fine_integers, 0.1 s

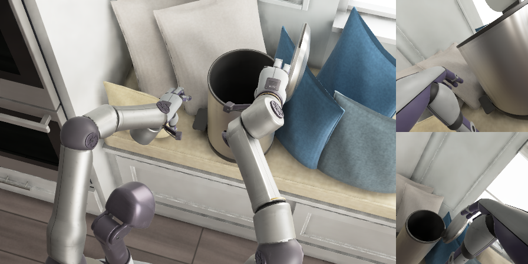R 506 -224 1265, 35 -1 -94, 94 -4 35, 106, tips 16 -12 136, 28 115 137, 6 116 138, -18 116 134. L 626 57 885, 32 -12 -94, -94 9 -33, 106, tips 17 12 135, 28 -115 137, 6 -116 138, -18 -116 134. Camera -377 -267 2486, 51 13 -85, 24 -97 -1
50607,-22402,126456,20652,19848,3559,10560,1644,-1214,13573,2838,11476,13731,550,11574,13783,-1765,11612,13378,62617,5715,88500,-19679,21914,-4614,10560,1675,1244,13542,2836,-11457,13737,550,-11562,13785,-1764,-11594,13356

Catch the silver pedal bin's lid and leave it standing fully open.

done
